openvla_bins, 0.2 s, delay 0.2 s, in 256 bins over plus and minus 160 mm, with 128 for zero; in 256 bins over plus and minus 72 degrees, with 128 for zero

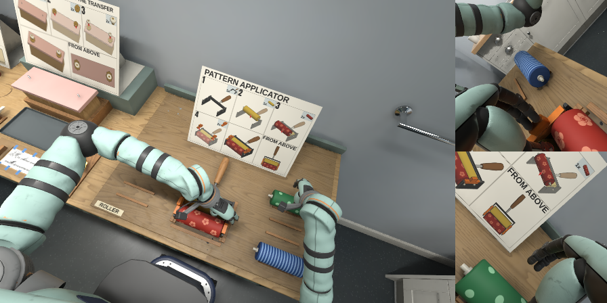R 217 145 712, -11 48 87, 34 -81 48, 62, tips 13 2 105, 18 77 106, 4 77 105. L -17 206 683, -9 48 87, -93 -35 9, 27, tips 13 -19 105, 18 -59 105, 4 -59 105. Base. Camera 793, 11 -48 -87

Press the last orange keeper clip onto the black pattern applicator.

128 128 128 128 128 128 196 128 128 128 128 128 128 128 128 128 128 125 123 128 128 128 88 128 128 128 128 128 128 128 128 128 128 128 128
